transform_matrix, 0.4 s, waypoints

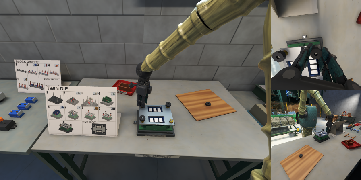R 676 -54 138, 0 0 -100, 90 -44 0, 31. Base. Camera 136 -2 659, 79 -1 -62, -1 -100 0
matrix: 0.437 0.900 0.002 0.676 0.900 -0.437 0.003 -0.054 0.003 0.000 -1.000 0.138; gripper: 0.031
base: 0.000 0.000 0.000

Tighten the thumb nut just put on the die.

matrix: 0.436 0.900 -0.007 0.676 0.900 -0.436 -0.005 -0.055 -0.008 -0.004 -1.000 0.138; gripper: 0.046
